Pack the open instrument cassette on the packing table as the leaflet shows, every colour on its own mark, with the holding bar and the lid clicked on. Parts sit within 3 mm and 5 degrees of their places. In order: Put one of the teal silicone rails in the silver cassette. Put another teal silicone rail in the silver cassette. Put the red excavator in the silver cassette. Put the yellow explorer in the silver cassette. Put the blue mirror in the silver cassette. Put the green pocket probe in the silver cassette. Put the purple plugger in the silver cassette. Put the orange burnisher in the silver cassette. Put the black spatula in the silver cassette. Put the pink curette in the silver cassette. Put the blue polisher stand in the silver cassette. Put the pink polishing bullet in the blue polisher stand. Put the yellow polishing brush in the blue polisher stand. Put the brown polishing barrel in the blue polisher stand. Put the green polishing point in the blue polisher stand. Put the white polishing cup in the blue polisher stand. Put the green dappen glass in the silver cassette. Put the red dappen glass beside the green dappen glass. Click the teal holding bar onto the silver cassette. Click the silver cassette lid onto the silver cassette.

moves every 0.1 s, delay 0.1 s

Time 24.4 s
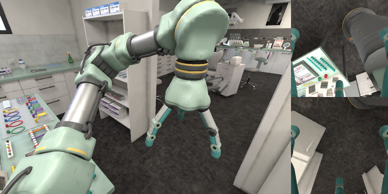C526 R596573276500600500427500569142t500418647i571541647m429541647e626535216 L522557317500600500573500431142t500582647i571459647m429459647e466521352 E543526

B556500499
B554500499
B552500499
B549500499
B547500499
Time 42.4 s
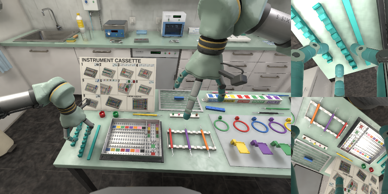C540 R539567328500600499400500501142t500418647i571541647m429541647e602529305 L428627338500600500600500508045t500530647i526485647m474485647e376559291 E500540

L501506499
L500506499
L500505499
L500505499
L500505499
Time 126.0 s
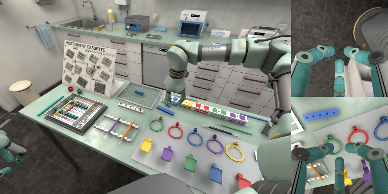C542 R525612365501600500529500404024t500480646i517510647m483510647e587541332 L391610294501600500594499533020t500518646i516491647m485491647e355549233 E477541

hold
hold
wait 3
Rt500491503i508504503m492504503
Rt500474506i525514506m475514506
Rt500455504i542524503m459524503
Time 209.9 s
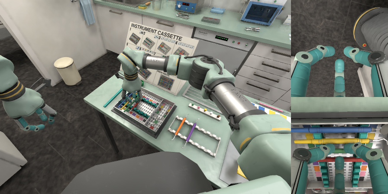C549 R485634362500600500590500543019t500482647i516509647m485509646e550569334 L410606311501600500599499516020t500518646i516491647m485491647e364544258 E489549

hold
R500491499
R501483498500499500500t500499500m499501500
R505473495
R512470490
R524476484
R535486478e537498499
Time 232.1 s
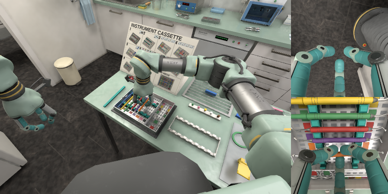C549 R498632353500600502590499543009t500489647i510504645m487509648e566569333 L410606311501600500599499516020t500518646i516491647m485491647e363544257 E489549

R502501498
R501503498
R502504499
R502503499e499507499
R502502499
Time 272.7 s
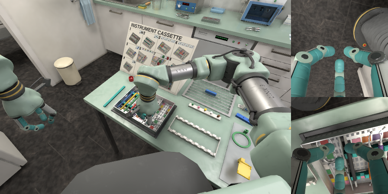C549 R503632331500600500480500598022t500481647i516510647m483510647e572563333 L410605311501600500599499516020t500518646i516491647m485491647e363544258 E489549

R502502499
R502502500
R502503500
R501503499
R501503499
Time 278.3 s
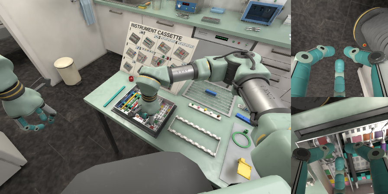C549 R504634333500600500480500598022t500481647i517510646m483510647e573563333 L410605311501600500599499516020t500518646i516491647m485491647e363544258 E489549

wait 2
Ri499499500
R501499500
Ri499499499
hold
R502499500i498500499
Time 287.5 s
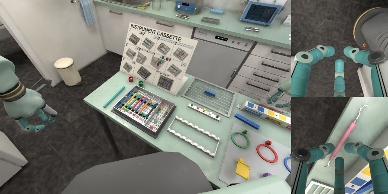C549 R664633357500600500445500416022t500481647i517509647m483510647e627564297 L410607311500600500599499517020t500518646i516491647m485491647e363544257 E489549

hold
hold
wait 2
R500499498
R501501497
R501503496
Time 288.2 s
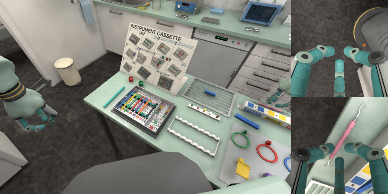C549 R663632357500600500445500416022t500481647i517509647m483510647e628564296 L410607311500600500599499517020t500518646i516491647m485491647e363544257 E489549

R501504495500499500500
R501504495
R501504495500499500500
R501505496500499500500
R501505496
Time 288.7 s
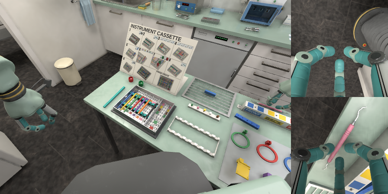C549 R664635356500600500446500416022t500481647i517509647m483510647e628565296 L410607311500600500599499517020t500518646i516491647m485491647e363544257 E489549

R501505497500499500500
R500505498
R499505498
R498505498
R498505497
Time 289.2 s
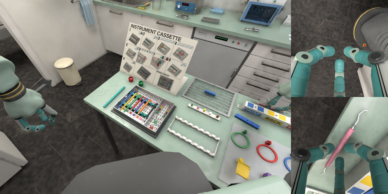C549 R665637356499600500447500415022t500481647i517509647m483510647e627567297 L410607311500600500599499517020t500518646i516491647m485491647e363544257 E489549

R498505497
R499505497
R499504498
R499503498
R499498498i499500500
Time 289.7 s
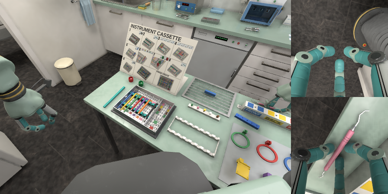C549 R665640355499600500447500415022t500481647i517509646m483510647e626568297 L410607311500600500599499517020t500518646i516491647m485491647e363544257 E489549

hold
Rm501500500
R499498498
hold
hold
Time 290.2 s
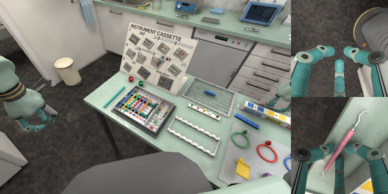C549 R665640355499600500447500415021t500481647i516509646m484510647e626568297 L410607311500600500599500517020t500518646i516491647m485491647e363544257 E489549

hold
Rt500505500i496498500m504497500
hold
Rt500505500i496497500m504497500
Rt500501500i496497500m505497500
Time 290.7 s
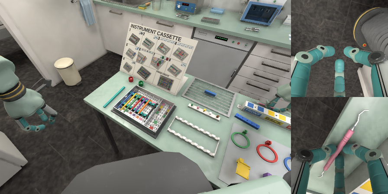C549 R665640355499600500447500415014t500485647i513508647m487508647e627568297 L410607311500600500599499517020t500518646i516491647m485491647e363544257 E489549

R499499498i496497500m505497500
Rt500500499i495497499m506497499
Ri495497499m506496499
R499500499i495497499m506496499
Ri496497500
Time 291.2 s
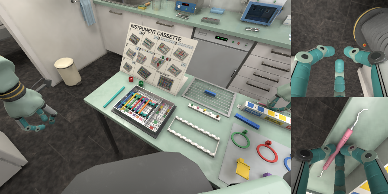C549 R665640354499600500446500416007t500484647i508505647m493505647e627568296 L410607311501600500599499516020t500518646i516491647m485491647e363544258 E489549

Ri498498499m502498498
Rt500505498i496497497m505496497
hold
Ri496497497m505496497
hold
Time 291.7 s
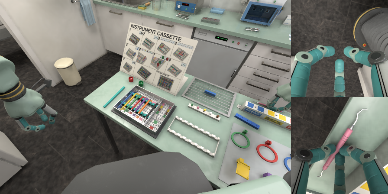C549 R665640354499600500446500416005t500484647i507504647m494504647e626568297 L410607311501600500599499516020t500518646i516491647m485491647e363544258 E489549

hold
hold
R499500498
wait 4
R499498498i496498498
R498492498m504497498
R497482498
R492469498500498499500t500504499i497498499
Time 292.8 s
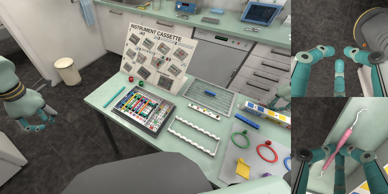C549 R665640354500600500446500416005t500484647i507504646m494504647e627568296 L410607311501600500599499516020t500518646i516491647m485491647e363544258 E489549

R484461496500495499500
R468464495500490499500
R453474495500486500500
R441486498500483500500
R436493501499482500500
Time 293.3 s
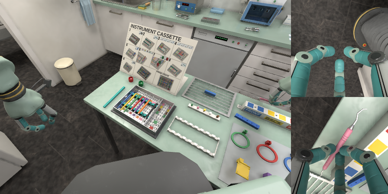C549 R656627354501600500455501411005t500484647i507505647m494504647e634561287 L410607311501600500599499517020t500518646i516491647m485491647e363544257 E489549

R436498503499481500500
R437499502499481501500
R438499501500481501500
R437497499500481501500
R436498498500481501500m503497498
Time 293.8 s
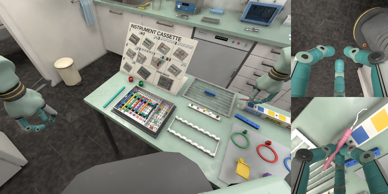C549 R630626355501600499481500402005t500484647i507505647m494504647e635560285 L410607311501600500599499517020t500518646i516491647m485491647e363544257 E489549

R435499498500482501500
R437499498500482501500
R439499499500482500500
R440498500500481500500
R440498502500481500500
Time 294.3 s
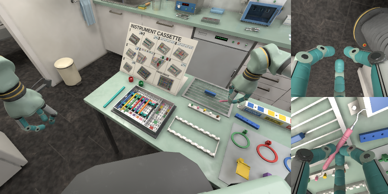C549 R606626354501600500504500400005t500484647i507505647m494504647e632562289 L410606311500600500599499516020t500518646i516491647m485491647e363544258 E489549

R438499500500482501500
R436501498500483501500
R436501495500484501500
R438501495500484500500
R439500494500484500500
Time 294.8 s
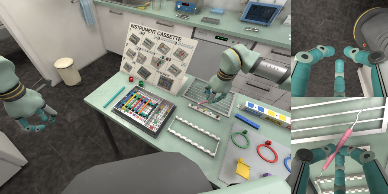C549 R577627354501600500534500406005t500484647i507505647m494504647e624566301 L410607311501600500599499517020t500518646i516491647m485491647e363544257 E489549

R439500494500484500500
R437500495500484501500
R436500496500484501500
R436501497500483500500
R436500498500483500500
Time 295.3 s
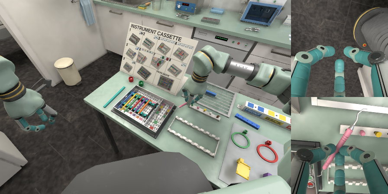C549 R554627352500600500552500415005t500484647i507505647m494504647e611569313 L410607311501600500599499516020t500518646i516491647m485491647e363544258 E489549

R438500499500484500500
R440501498500484500500
R441502498500484500500
R442502498500484501500
R448504498500487501500
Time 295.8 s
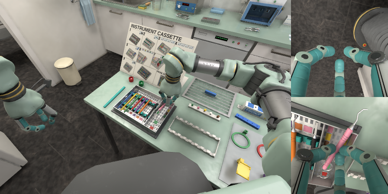C549 R525628351501600500573499431005t500484647i507505647m494504647e591570326 L410607311501600500599499516020t500518646i516491647m485491647e363544258 E489549

R456507497500490501500
R468509496501493500500
R477509496501495500500
R488507496
R495503497500499501500
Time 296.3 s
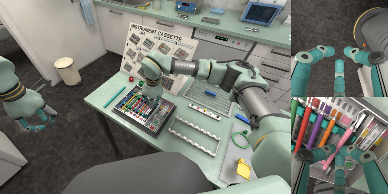C549 R507631350501600500582499443005t500484647i507505647m494504647e575572331 L410607311501600500599499516020t500518646i516491647m485491647e363544258 E489549

hold
hold
hold
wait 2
R503499500
hold
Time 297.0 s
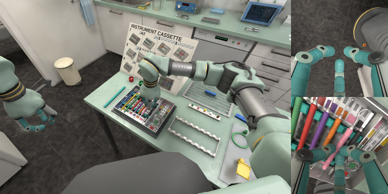C549 R505633350500600500583500444005t500484647i507505647m494504647e574573331 L410607311501600500599499516020t500518646i516491647m485491647e363544258 E489549

hold
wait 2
R501499499
R501500499
R501501499
R501503499
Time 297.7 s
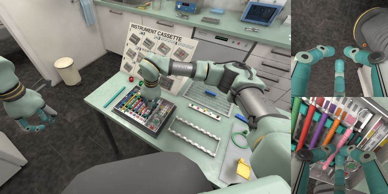C549 R506633350500600500583500444005t500484647i507505647m494504647e574573331 L410607311501600500599499516020t500518646i516491647m485491647e363544258 E489549

R501503498
R500503498
R500502498
R500501499
hold
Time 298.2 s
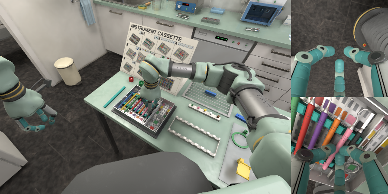C549 R506634350500600500583500444005t500484647i507505647m494504647e574574331 L410607311501600500599499516020t500518646i516491647m485491647e363544258 E489549

hold
R501499499
Rt500503498i499499498m502498498
Rt500500499i504502499m496501499
R501499499t500498500i508504500m492504500
Rt500498500i508504501m491505500
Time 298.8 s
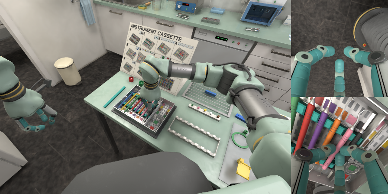C549 R506635350500600500583500444007t500484647i509505646m492505646e574574331 L410607311501600500599499516020t500518646i516491647m485491647e363544258 E489549

hold
hold
Ri502502500
Ri502502500
Ri502502500m498501501
hold
Ri502502501
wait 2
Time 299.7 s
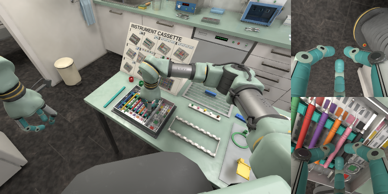C549 R506635350500600500583500444020t500482647i516509646m484509647e574574331 L410607311501600500599499516020t500518646i516491647m485491647e363544258 E489549

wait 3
R501492499
R503484500t500499500i502502501m498502500
R509476500500503500500
R518473499500507500500t500497500i502501500m498501500
R530477496500513500500i501500500
R540481494500518500500t500496500i502501500m498501500
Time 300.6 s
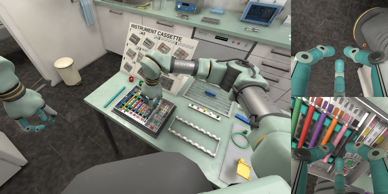C549 R508629350500600500581500442024t500481647i518511647m482510647e576570331 L410607311501600500599499516020t500518646i516491647m485491647e363544258 E489549

R546486491500521500500
R548488491500522500500m498501500
R550492491500523500500
R551495492500523500500t500499500i501501500
R553499492500523499500
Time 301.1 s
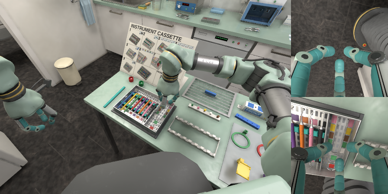C549 R526623347500600501561500421030t500477647i520512647m480512647e593568325 L410607311501600500599499516020t500518646i516491647m485491647e363544258 E489549

R554500492500522499500t500499500i501501500m499501500
R555500491499522499500
R555499491499522500500t500499500i501500500m499501500
R555499490500522500500
R556500489500522500500t500499500i502500500m499501500
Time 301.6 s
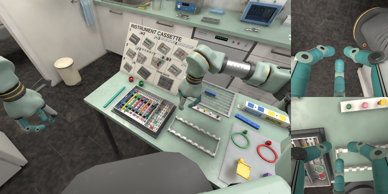C549 R548623345501600500532500405033t500475647i521513647m479512647e611567313 L410607311501600500599499516020t500518646i516491647m485491647e363544258 E489549

R554500490500523500500t500499500
R553500491500523500500t500499500i501501500m499501500
R551500491500523500500t500499500m499500500
R551500491500522500500t500499500i501501500m499500500
R551501491500522499500t500499500
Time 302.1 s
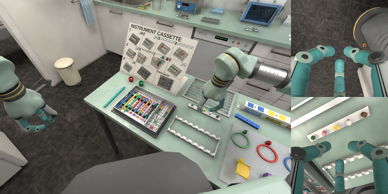C549 R571623341500600500499500400036t500474647i523513647m478513647e626565297 L410607311501600500599499516020t500518646i516491647m485491647e363544258 E489549

R551501491500522499500t500499500m499501500
R551500491500522499500t500499500
R551500490500523500500t500499500i501501500m498501500
R552499490500523500500t500499500
R553500491500523500500t500499500
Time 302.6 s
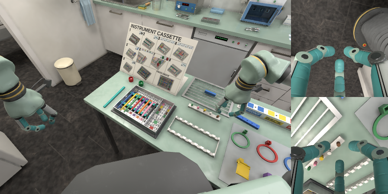C549 R591624338501600499470500405038t500473647i523514647m477514647e636560282 L410607311501600500599499516020t500518646i516491647m485491647e363544258 E489549

R553504492500521500500
R551509493501520500500
R545514493501517499500
R537516494500514499500
R527515495500510499500
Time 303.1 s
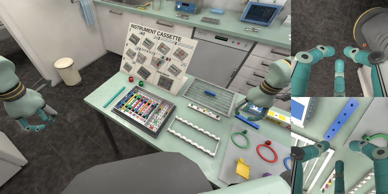C549 R613626335500600500441500419041t500472647i524514647m475514647e640555270 L410606311501600500599499516020t500518646i516491647m485491647e363544258 E489549

R519512496500507500500
R511507496
hold
hold
R499498499
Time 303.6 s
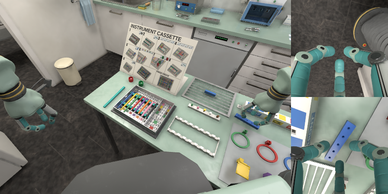C549 R623632333500600499431500427041t500472647i524514647m475514647e641554268 L410607311501600500599499516020t500518646i516491647m485491647e363544258 E489549

hold
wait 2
R498498499
R497498499
hold
hold
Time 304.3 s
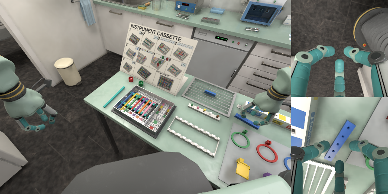C549 R623632334500600499432500427041t500472647i524514647m475514647e641554268 L410606311501600500599499516020t500518646i516491647m485491647e363544258 E489549

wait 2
R500500499
R500501498
R500503498500501500500
R500504497
R500505497
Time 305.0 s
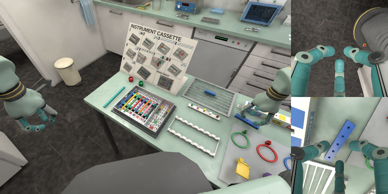C549 R623633333500600499431500427041t500472647i524514647m475514647e641554268 L410607311501600500599499516020t500518646i516491647m485491647e363544258 E489549

R500506497
R500505497500500499500
R500505498
R500505498
R500506499
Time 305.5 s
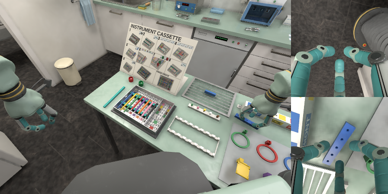C549 R623635333501600499431500428041t500472647i524514647m475514647e641554268 L410607311501600500599499516020t500518646i516491647m485491647e363544258 E489549

R500506499
R500506499
R499505499
R499504499
R499502499
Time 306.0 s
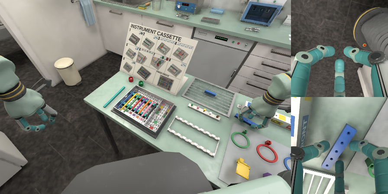C549 R623638333501600499431500428041t500472647i524514647m475514647e641555269 L410607311501600500599499516020t500518646i516491647m485491647e363544258 E489549

R499501499
hold
hold
hold
Rt500506500i494496500m505497500
hold
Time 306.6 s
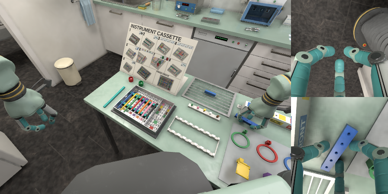C549 R623640333501600499431500428041t500472647i524514647m475514647e641555269 L410607311501600500599499516020t500518646i516491647m485491647e363544258 E489549

Rt500506499i494496499m505497499
Rt500506499i494496499m505497499
Rt500501500i498499500m505497500
Ri499499500
Rm505497500
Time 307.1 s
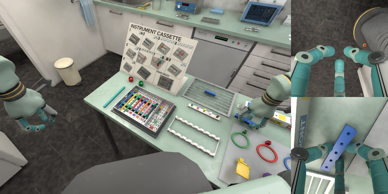C549 R623640333501600499431500428027t500478647i518511647m482511647e641555269 L410607311501600500599499516020t500518646i516491647m485491647e363544258 E489549

Ri500499499m505496499
Rm506496499
Rm506496499
Rt500504499i496497499m503497498
Rt500508497i492495497m506494496
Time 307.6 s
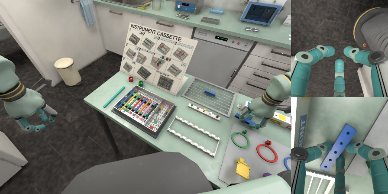C549 R623640333501600499431500428024t500476647i518511647m487509648e641555269 L410607311501600500599499516020t500518646i516491647m485491647e363544258 E489549

hold
Rt500509497i495496498
Rt500508498i496496498m505495497
hold
hold
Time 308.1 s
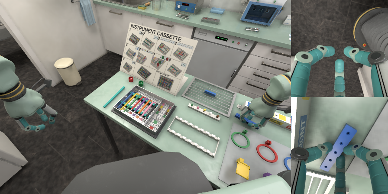C549 R623640333501600499431500428019t500478647i513509646m489509646e641555269 L410607311501600500599499516020t500518646i516491647m485491647e363544258 E489549

hold
R500492499
R499485499
R493475499501498500500
R485470500501494500500
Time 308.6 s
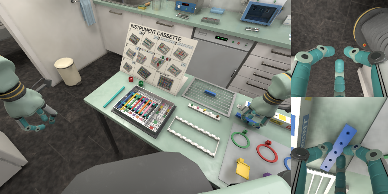C549 R623638334501600499431500427018t500477648i512509645m490509646e641555270 L410607311500600500599499517020t500518646i516491647m485491647e363544257 E489549

R474468501501489501500
R467470503500485501500
R462477504500482501500
R460485505499481500500
R460493506499479500500t500508496m503494497
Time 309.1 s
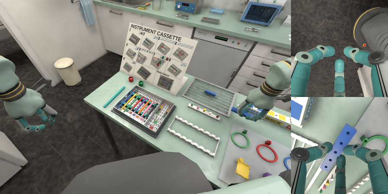C549 R611626334500600500445500416018t500477648i512509645m490509646e641554270 L410607311501600500599499516020t500518646i516491647m485491647e363544258 E489549

R460497506499479500500
R460498505499478500500
R459498503499478500500
R458498503499478500500
R457499503500478500500i498495498m502494498
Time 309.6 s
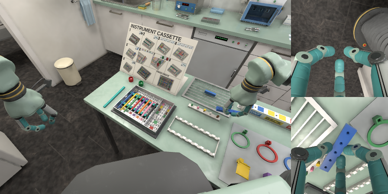C549 R594625337501600499475499403018t500477647i512509645m490509645e637560281 L410607311500600500599500517020t500518646i516491647m485491647e363544257 E489549

R456499505500479500500
R456499506500479500500
R458499507499479500500
R459499507499478500500
R460499506499478500500
